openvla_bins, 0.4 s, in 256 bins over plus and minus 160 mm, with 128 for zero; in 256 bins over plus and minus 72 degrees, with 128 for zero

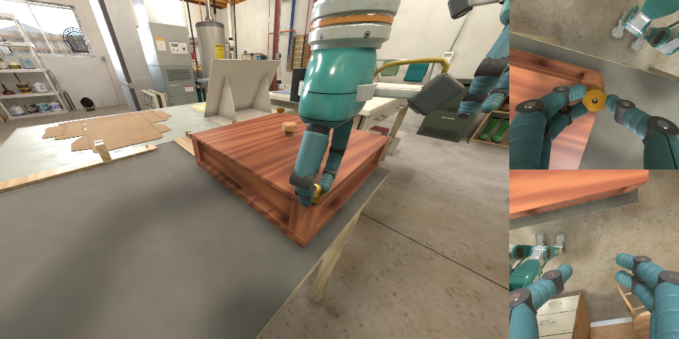R 319 -97 244, 0 85 53, 83 -30 47, 50, tips 0 -34 146, 12 33 147, -12 33 147. L 76 22 222, 0 85 53, -58 44 -69, 19, tips 0 21 145, 12 -17 146, -12 -14 146. Base. Head -30 32. Camera 250, 0 -85 -53

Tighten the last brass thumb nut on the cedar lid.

128 128 128 128 128 128 101 128 128 128 128 128 128 128 128 128 128 128 128 127 137 133 37 128 136 130 128 120 130 128 121 130 128 128 128 128 128
